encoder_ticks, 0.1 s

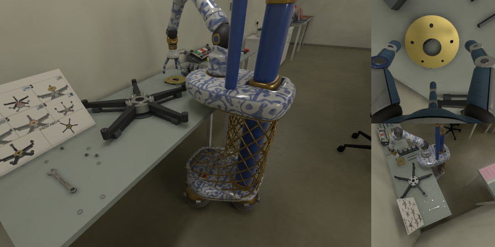R joints 15 41 -4 105 5 34 -138, 497 -146 865, 0 0 -100, -43 90 0, 136, tips 0 -76 147, 66 38 147, -66 38 147. Torso joints 576. Base. Camera -346 875 1296, 49 -66 -56, -82 -58 -3
2224,2520,2003,3239,2104,2436,479,136,0,-76,147,66,38,147,-66,38,147,576,0,0,2048

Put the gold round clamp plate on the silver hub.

2245,2558,2007,3228,2101,2405,466,137,0,-77,146,66,38,147,-66,38,147,576,0,0,2048
